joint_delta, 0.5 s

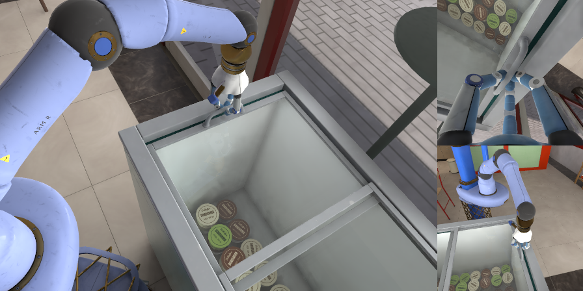R joints 23 55 -16 62 14 65 -84, 574 -313 901, 0 0 -100, 71 71 0, 1, tips 0 -14 146, 5 2 146, -5 2 145. Torso joints 529. Camera 9 -366 1548, 56 5 -83, 25 -96 11

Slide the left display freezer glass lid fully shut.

R487507501482499510517523t500523486i472484475m527485476
